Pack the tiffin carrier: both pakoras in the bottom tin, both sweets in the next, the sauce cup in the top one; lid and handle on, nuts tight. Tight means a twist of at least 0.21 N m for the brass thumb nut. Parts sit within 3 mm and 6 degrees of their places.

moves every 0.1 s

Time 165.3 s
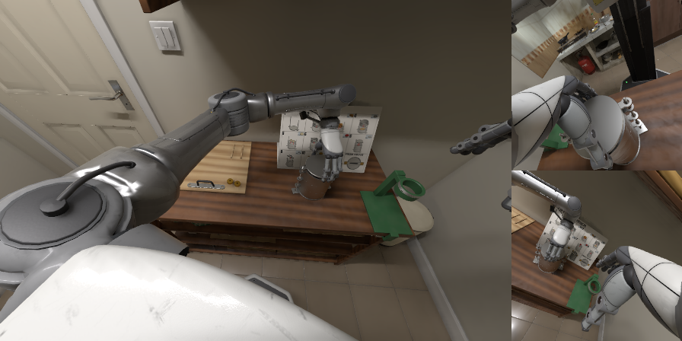C551 R601558298500600500518500598104t509490633i525612635m507613635r489613631e653538215 L560624356494600493480505598104t508520628i525391635m506388635r489390631e482565354 E525551

L498508499t498496501
Lt498496501
Lt497496501
Lt497496501
Lt497496501m501502500
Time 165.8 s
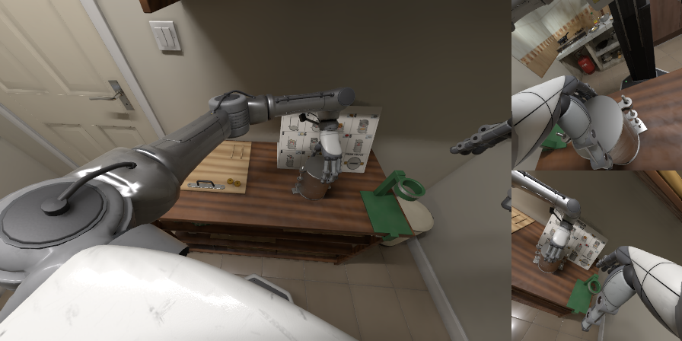C551 R601558298500600500518500598104t509490633i525612635m507613635r489613631e653538215 L560626356494600494480505598104t508520628i525391635m507388635r489390631e482567354 E525551

Lt497496501
Lt497496501
Lt497496500
Lt497496500
L499500499t498497501i500503501
Lt499499501i500501500m500501500r500501500
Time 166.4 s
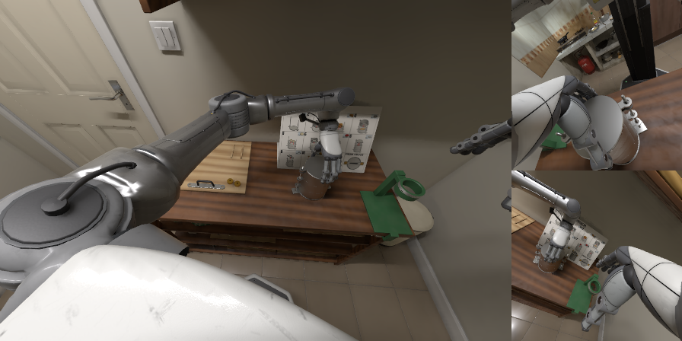C551 R601558298500600500518500598104t509490633i525612635m507613635r489613631e653538215 L560626356494600493480505598104t508519627i525391635m507388635r489390631e482567354 E525551

Lt500501500i500499500m500499500r500499500
hold
Lt500501499i500499500m500499499r500498500
Li500499500m500498499
Lt500503499i500497500m500496499r500497499
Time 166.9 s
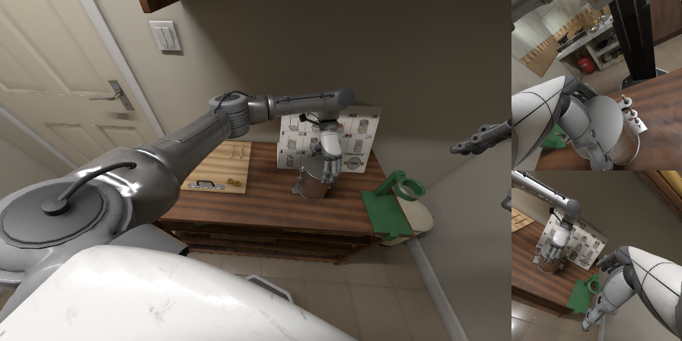C551 R601558298500600500518500598104t509490633i525612635m507613635r489613631e653538215 L561626355494600494480505598104t507522627i525389635m507386634r489388631e482567354 E525551

Lt499507498i500492497m500492496r500492496
Lt499508497i500487493m500489493r500488493
Li500484491m499491494r500491495
Lt500501499i500492494r499492495
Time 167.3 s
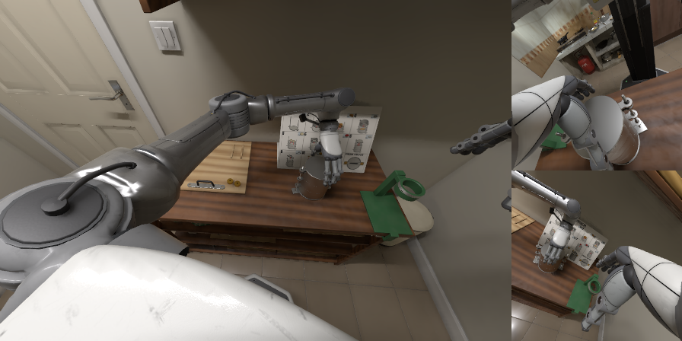C551 R601558298500600500518500598104t509490633i525612635m507613635r489613631e653538215 L561626355494600494480505598104t507528625i525374627m507374628r489377625e482567354 E525551

Lt500499500
hold
Lt500499500
Lt500499500
hold
L498498500
L498493500
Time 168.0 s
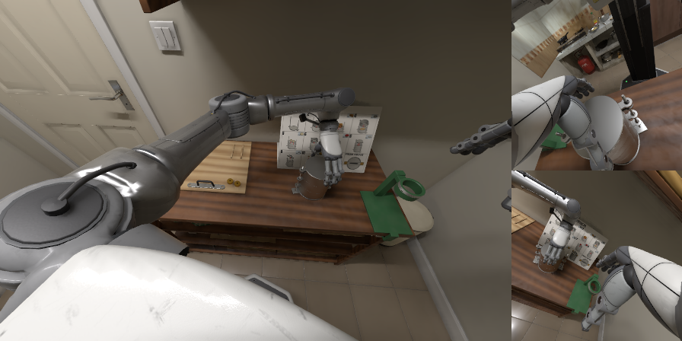C551 R601558298500600500518500598104t509490633i525612635m507613635r489613631e653538215 L560626356494600494480505598104t507523626i525374626m506374627r488373622e482567354 E525551

L499487499
L499480499
L499476499e502486502
L499478500e503486502
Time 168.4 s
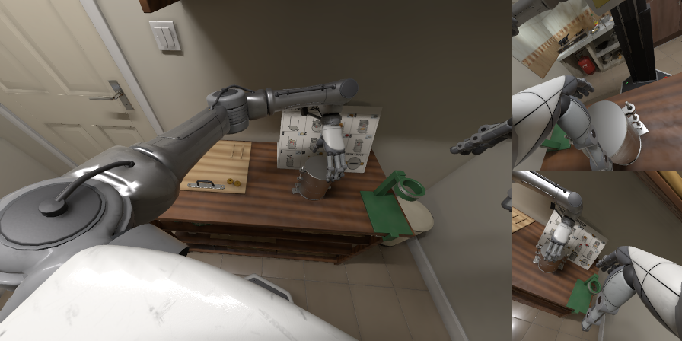C551 R601558298500600500518500598104t509490633i525612635m507613635r489613631e653538215 L561619355494600494480505598104t507523626i525374626m506374627r488373622e481563355 E525551

L498484500
L498491499
hold
hold
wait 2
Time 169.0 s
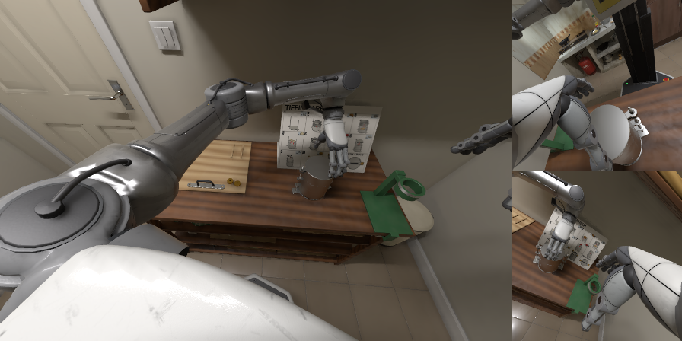C551 R601558298500600500518500598104t509490633i525612635m507613635r489613631e653538215 L560614355494600494480505598104t507523626i525374626m506374627r488373622e481560356 E525551

Li500500501
Lt500497502i500503503m500502501r500510503
Lt501492505i500510507m500507504r499544503
Lt501489506i500512507m500511506r499576476
Lt501488505i500511506m501511507r501569451
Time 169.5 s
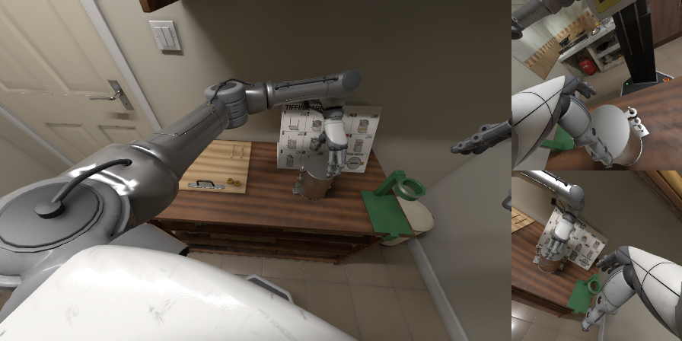C551 R601558298500600500518500598104t509490633i525612635m507613635r489613631e653538215 L560614355494600494480505598104t508517631i525382632m506380631r489420623e481560356 E525551

Lt501493502i500506502r500537453
Li500502501r501509472
Lr501501490
Lr501500495
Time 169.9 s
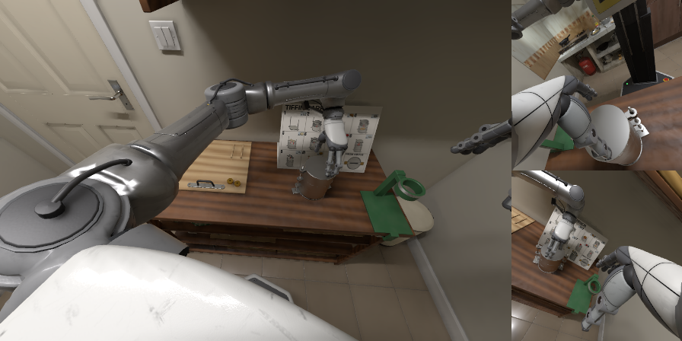C551 R601558298500600500518500598104t509490633i525612635m507613635r489613631e653538215 L560614355494600494480505598104t509510633i525387635m507387636r489457574e481560356 E525551

L494498500t501493501i500507501m500504500
L486496499500501500500t502490501i500510501m500507500
L473494499t502488501i500511500m500510500
L460492499500502500500t502489501i500510500m500511500
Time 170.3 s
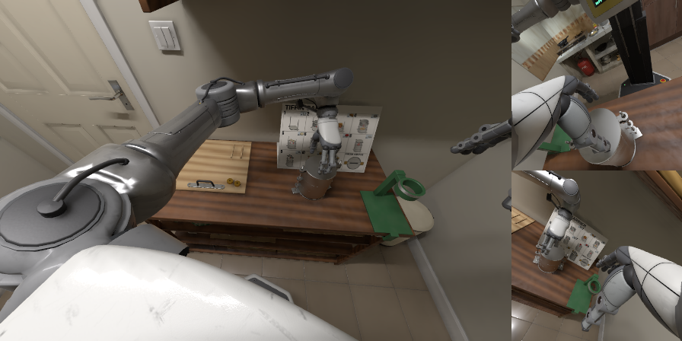C551 R601558298500600500518500598104t509490633i525612635m507613635r489613631e652538215 L553613355494600494481505598085t511498634i525399636m507395636r489457572e474560357 E525551

L449494499501503499500t502489500i500510500m500511500e453499509
L442497498501504499500t502489500i500511500m500511500e446499507
L438502498500504499500t502489500i500510500m500511500e445500504
L438508498500504500500t502489500i500510500m500511500e446503500
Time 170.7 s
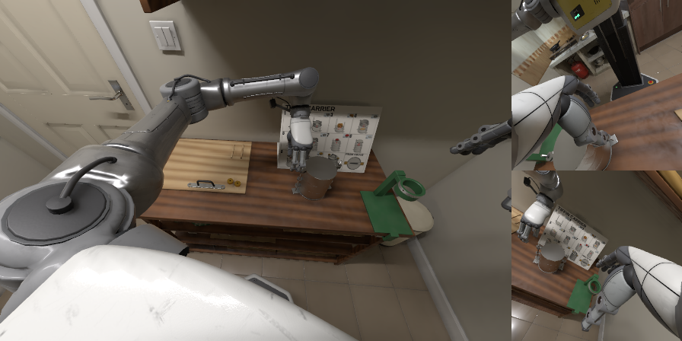C551 R601558298500600500518500598104t509490633i525612635m507613635r489613631e653538215 L529613355496600496487503599058t513485634i525412636m507410636r489457572e452560360 E525551

L438511499500504500500t502490500i500510500m500511500e446504496
L438513499500504500500t501491500i500511500m500511500e448504493
L438515498500504500500t501492501i500511500m500511500e449503490
L439516498500504500500t501493501i500506500m500506500e451499488
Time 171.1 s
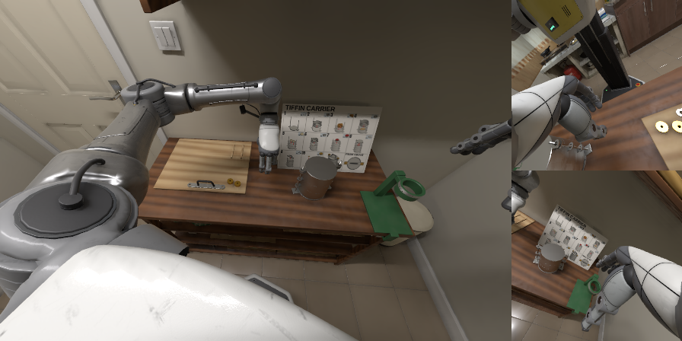C551 R601558298500600500518500598104t509490633i525612635m507613635r489613631e653538215 L504619354497600498493502600034t514474635i525426636m507423636r489457572e428561357 E525551

L439515498500504500500t500497500i500504500m500506500
L439515498500504500500t500499499i500503499m500502499
L439515498500504500500t500495498i500504499m500504499r500500498
L439515498500504500500t500499500i500501500m500502500r500500499
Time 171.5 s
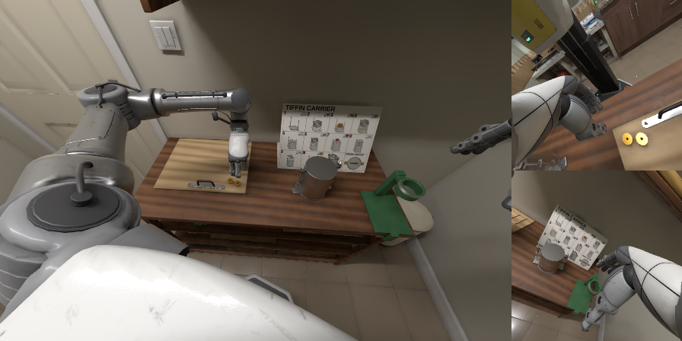C551 R601558298500600500518500598104t509490633i525612635m507613635r489613631e653538215 L479625354498600499498501600025t515470634i525430635m507428635r489457571e408559350 E525551

L439515499500505499500
L440515499500504499500r500500501
L442514498501504500500e468487478
L448513498501504500500
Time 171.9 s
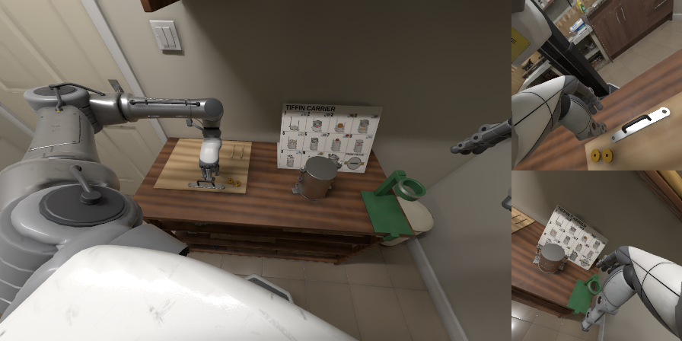C551 R601558298500600500518500598104t509490633i525612635m507613635r489613631e653538215 L457631354500600499504501600026t515471634i525429636m507429635r489457571e391555339 E525551

L459510498
L472507499500502500500
L484503499
L493501499
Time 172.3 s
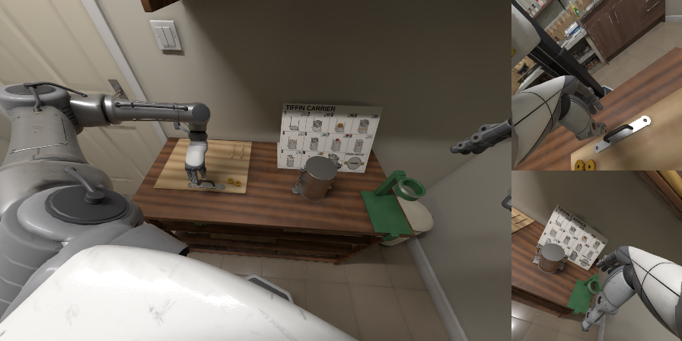C551 R601558298500600500518500598104t509490633i525612635m507613635r489613631e654538215 L444634354500600499507501600026t515471634i525429636m507429635r489457571e384552334 E525551

hold
hold
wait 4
L501499499
hold
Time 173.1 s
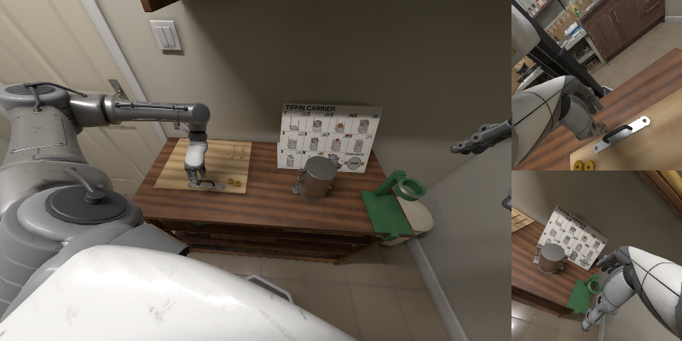C551 R601558298500600500518500598104t509490633i525612635m507613635r489613631e653538215 L444634353500600499507501600026t515471634i525429636m507429635r489457571e384552334 E525551

L501499499
hold
hold
L500504503
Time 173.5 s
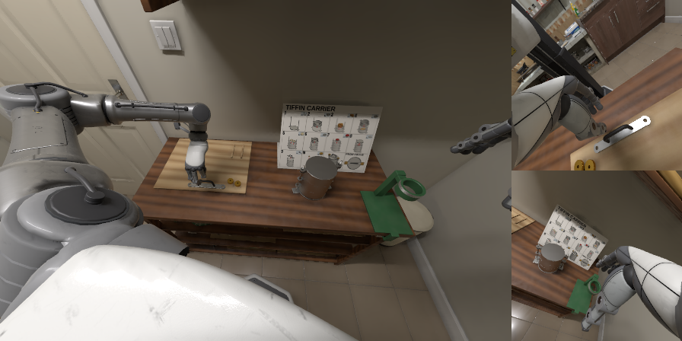C551 R601558298500600500518500598104t509490633i525612635m507613635r489613631e653538215 L444634354500600499507501600026t515471634i525429636m507429635r489457571e384552334 E525551

L501510508501500500500
L501517511
L501521510
L501522506
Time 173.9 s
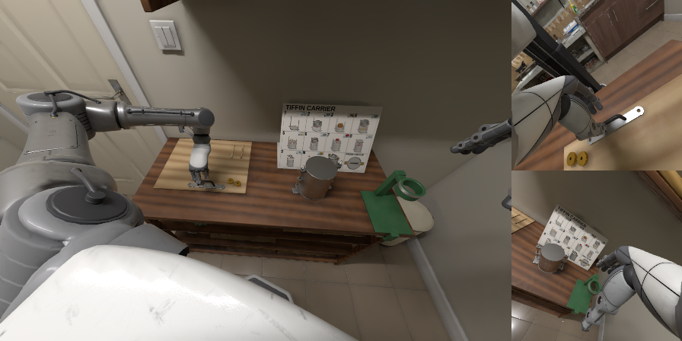C551 R601558298500600500518500598104t509490633i525612635m507613635r489613631e653538215 L445642358500600500507500600026t515471634i525429636m507429635r489457571e387557336 E525551

L500520503
L499517500
L499513499
L500507498
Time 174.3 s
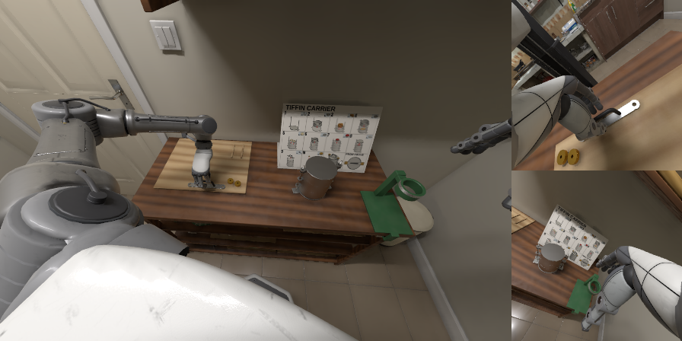C551 R601558298500600500518500598104t509490633i525612635m507613635r489613631e653538215 L445649359500600500507500600026t515471634i525429636m507429635r489457571e389562337 E525551

L500502499
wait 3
Lt501496500i500504500m500504500
Lt501494500i500506500m500505500
Li500506500m500505500
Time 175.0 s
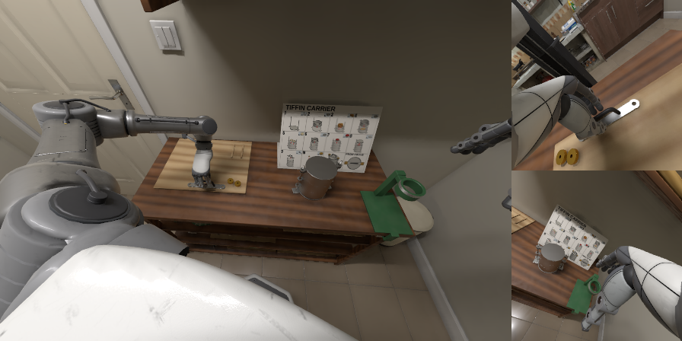C551 R601558298500600500518500598104t509490633i525612635m507613635r489613631e653538215 L445650359500600500507500600020t516468634i525432636m507432635r489457571e389562337 E525551

Lt501495500i500506500m500505500
Lt501495500i500506500m500505500
Lt501495500i500506500m500506500
Lt501495500i500506500m500506500
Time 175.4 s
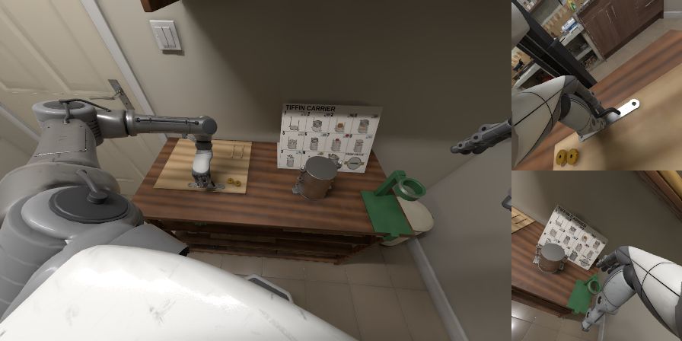C551 R601558298500600500518500598104t509490633i525612635m507613635r489613631e653538215 L445650359500600500507500600007t516462635i525439636m507438636r489457571e389562337 E525551

Lt500497500i500502500m500506500
Lt500497499i500503499m500501499
Lt501495498m499501498r500500498
Lr500500497
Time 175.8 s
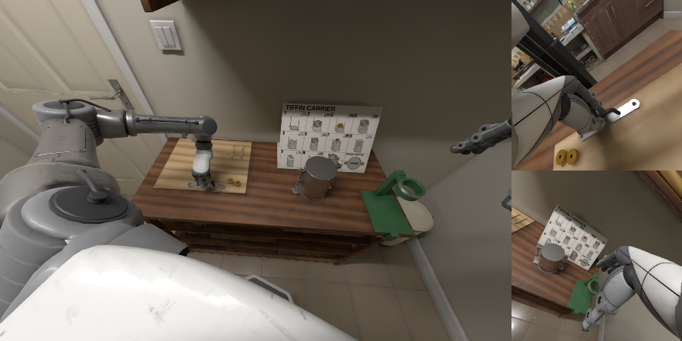C551 R601558298500600500518500598104t509490633i525612635m507613635r489613631e653538215 L445650359500600500507500600006t516462635i526441636m507440636r489457571e389562337 E525551

Lr500500497
Lt500496499i499503499r500499497
L500495499
L500490499
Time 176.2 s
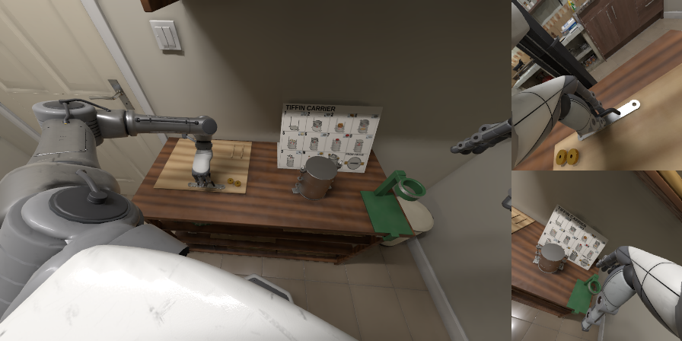C551 R601558298500600500518500598104t509490633i525612635m507613635r489613631e653538215 L445650359500600500507500600005t517461634i526441636m506439635r489456567e389562337 E525551

L506484499
L516480499500499500500
L529477499500498500500
L540476499500497500500e520498516
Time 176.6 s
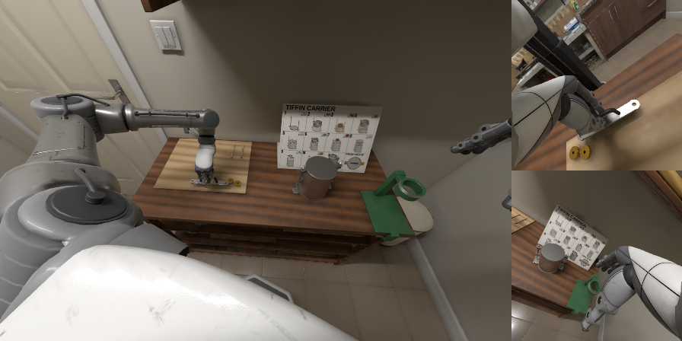C551 R601558298500600500518500598104t509490633i525612635m507613635r489613631e654538215 L449643359500600500506500600005t517461634i526441636m506439635r489456567e391560339 E525551

L548475498500497500500
L552474498500497500500
L552474498500497500500
L552474499500497499500
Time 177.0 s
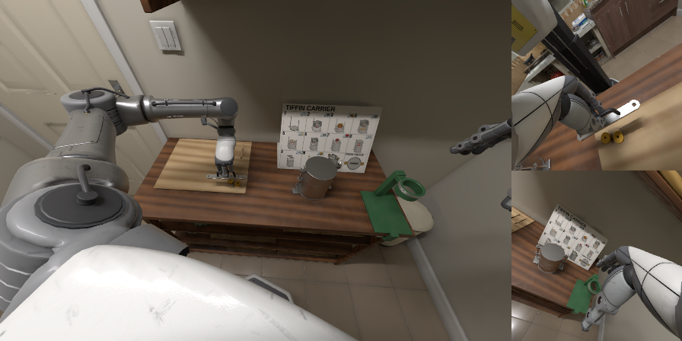C551 R601558298500600500518500598104t509490633i525612635m507613635r489613631e653538215 L470633358499600501502499600005t517461634i526441636m506439635r489456567e402560346 E525551

L552474498500497499500
L552474498500497499500
L552474498500497500500e542496518
L552474498500497500500e542495516
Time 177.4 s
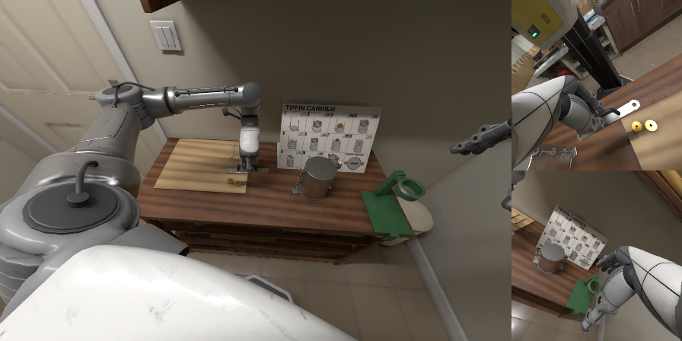C551 R601558298500600500518500598104t509490633i525612635m507613635r489613631e653538215 L495621358499600501497499600005t517461634i526441636m506439635r489456567e418560354 E525551

L552474499500497499500e543494514
L551474499500497499500
L552474499500497499500
L553477498500497499500
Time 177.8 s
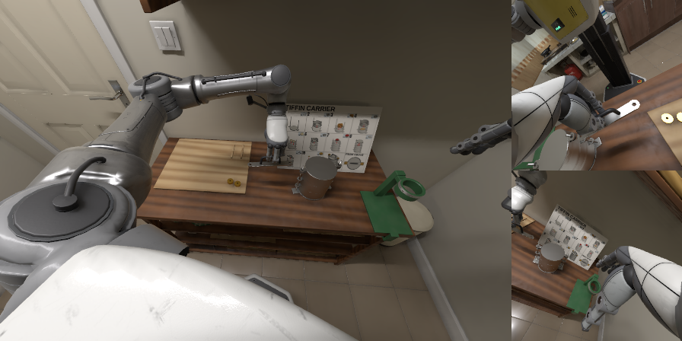C551 R601558298500600500518500598104t509490633i525612635m507613635r489613631e653538215 L517610358499600500492500600005t517461634i526441636m506439635r489456567e436558359 E525551

L554482498500497499500
L555490498501496499500e552496502
L556495499501496499500e555496499
L556498499501497499500
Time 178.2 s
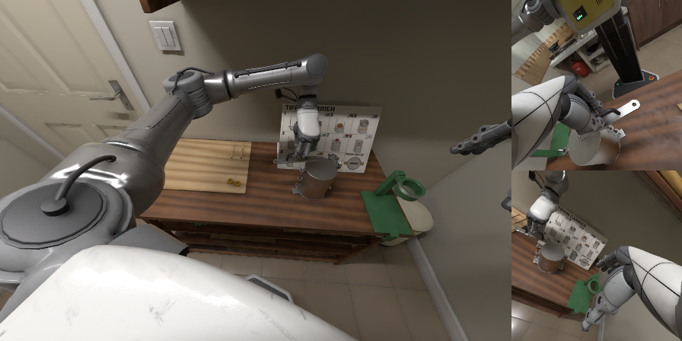C551 R601558298500600500518500598104t509490633i525612635m507613635r489613631e653538215 L541605358499600500487500599005t517461634i526441636m506439635r489456567e458556361 E525551

L552500498501497499500
L545501499501497499500
L534501499
L522503500501498499500
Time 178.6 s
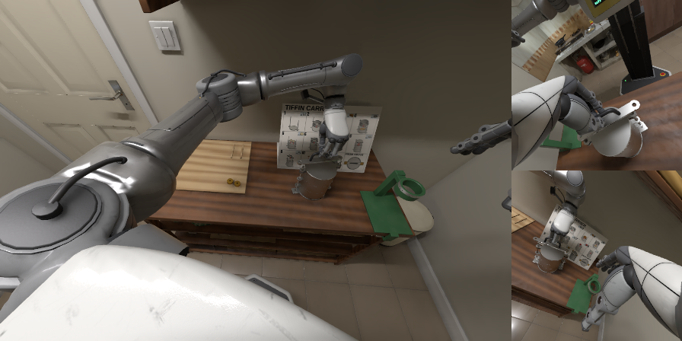C551 R601558298500600500518500598104t509490633i525612635m507613635r489613631e652538215 L560606357499600500484500599005t517461634i526441636m506439635r489456567e478556357 E525551

L511503500
Lt499496499
Lt499496499
Lt499496499
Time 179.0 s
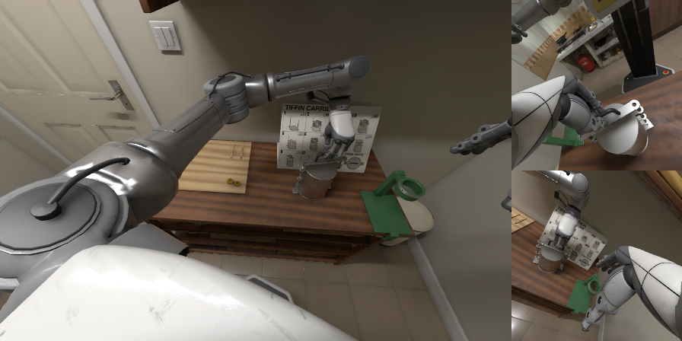C551 R601558298500600500518500598104t509490633i525612635m507613635r489613631e653538215 L564606357499600500483500598005t517461635i526441636m506439635r489456567e481556356 E525551

Lt499496499
Lt499496499
Lt499495499
Lt499495499
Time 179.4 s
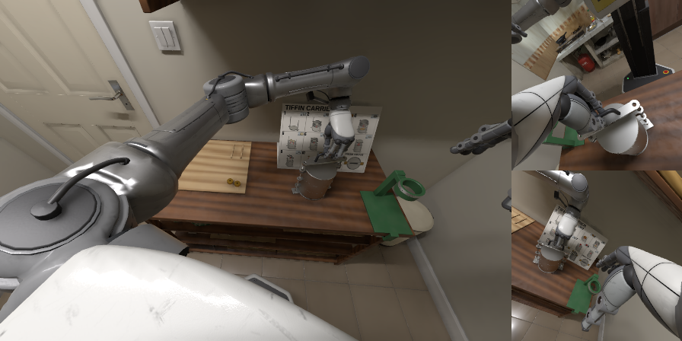C551 R601558298500600500518500598104t509490633i525612635m507613635r489613631e653538215 L564607357500600500483500598005t517461635i526441636m506439635r489456567e481556356 E525551

Lt499496499
Lt499496499
Lt499496499
L497499499t499496499
Lt499496499
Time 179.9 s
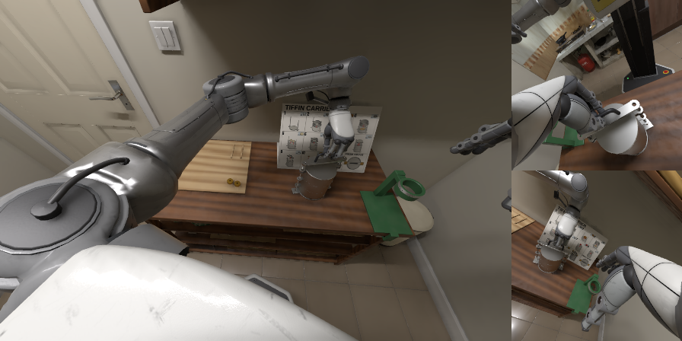C551 R601558298500600500518500598104t509490633i525612635m507613635r489613631e653538215 L563607357500600500483499598005t517461635i526441636m506439635r489456567e481556356 E525551

Lt499495499
Lt499495499
Lt499496498
Lt499496498
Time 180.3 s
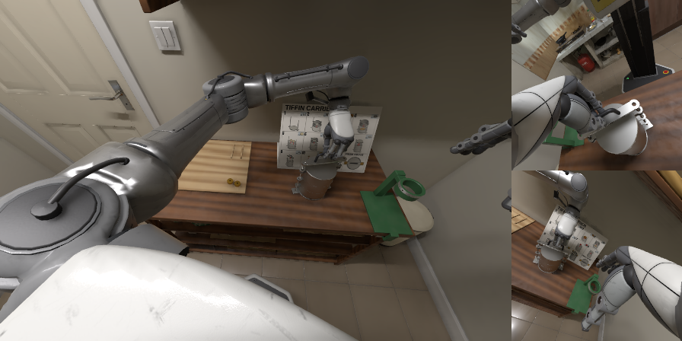C551 R601558298500600500518500598104t509490633i525612635m507613635r489613631e653538215 L563607357500600500483500598005t517461635i526441636m506439635r489456567e480556356 E525551

L498500498502499501500t499496499
L497503497504498501500t499496499
L497507497503498501500t499495499e498501500
L498511498t499495499e502502499
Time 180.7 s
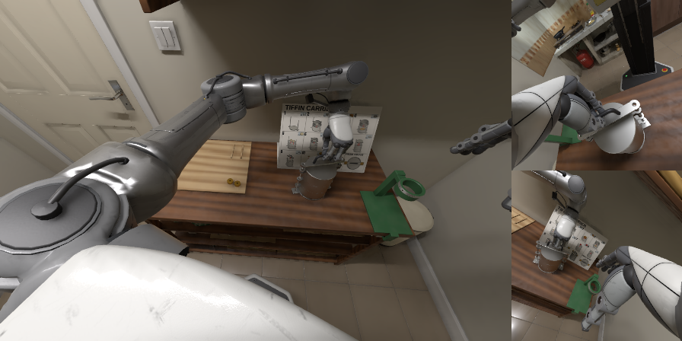C551 R601558298500600500518500598104t509490633i525612635m507613635r489613631e653538215 L563609357498600504480496598005t517461635i526441636m506439635r489456567e479556357 E525551

L499511499t499495499e504505498
L499510499t499496499
L499509500t499496499
L498507500t499496498
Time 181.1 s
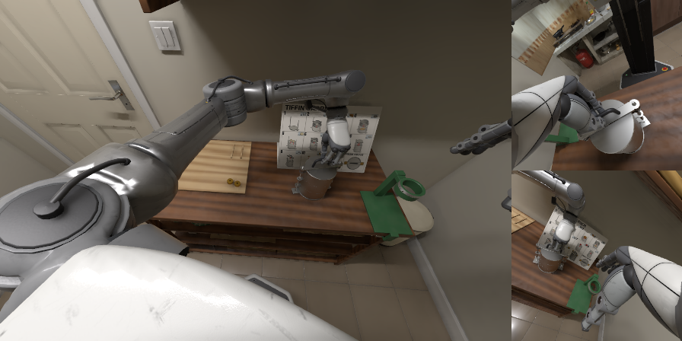C551 R601558298500600500518500598104t509490633i525612635m507613635r489613631e653538215 L563614357498600504480496598005t517461635i526441636m506439635r489456567e480559356 E525551

L498503499t499496498
Lt499496499
Lt499496499
Lt499495499
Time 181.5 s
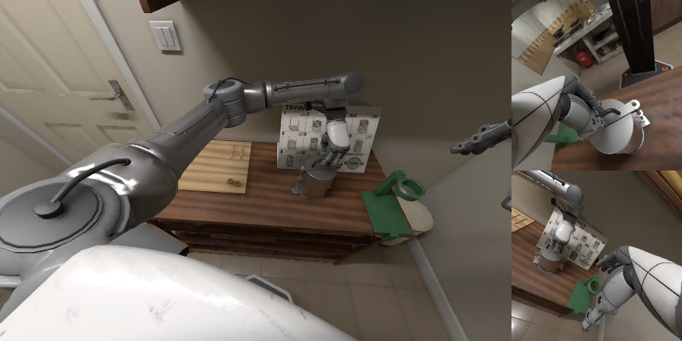C551 R601558298500600500518500598104t509490633i525612635m507613635r489613631e653538215 L563615357498600504480496598005t517461635i526441636m506439635r489456567e480559356 E525551

Lt499495499
Lt499495499
Lt499496499
Lt499496499
Lt499497499m500501500
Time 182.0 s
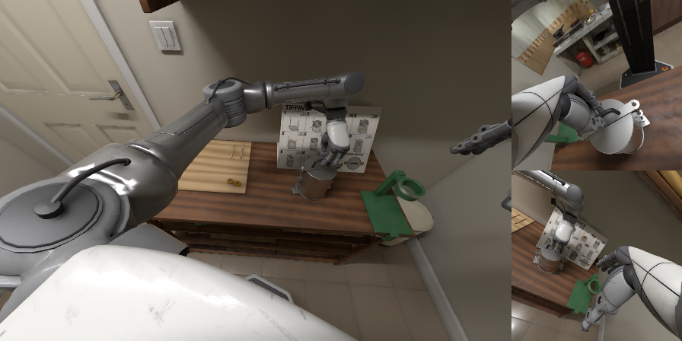C551 R601558298500600500518500598104t509490633i525612635m507613635r489613631e653538215 L563615357498600504480496598005t517461635i526441636m506439635r489456567e480559356 E525551

Lt500499500i500501500
Lt500501500i500499500m500499500
hold
Lt500501500i500499500m500499500
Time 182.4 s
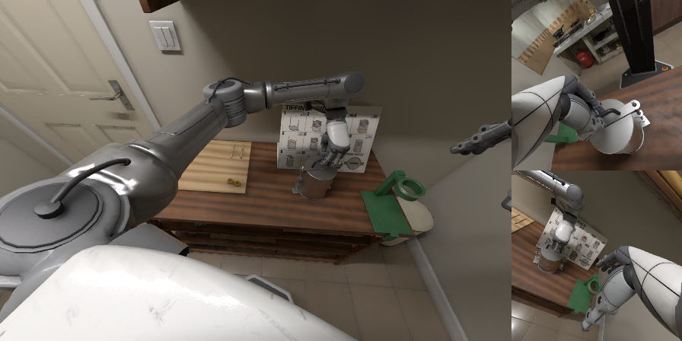C551 R601558298500600500518500598104t509490633i525612635m507613635r489613631e653538215 L563615357498600504480496598007t516463635i526440636m506438635r489456567e480559356 E525551

Lt500501500i500499500m500499500
Lt500503500i500497500m500497500
Lt499506500i500492500m500493500r500500501
Lt499508500i500489500m500490500r500501503
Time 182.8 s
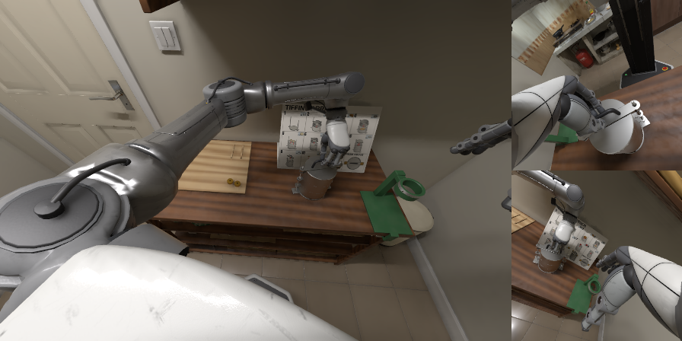C551 R601558298500600500518500598104t509490633i525612635m507613635r489613631e653538215 L563615357498600504480496598014t516465635i526436636m506435635r489456567e480559356 E525551

Lt499505499i500492499m500493500r500501504
hold
hold
hold
hold
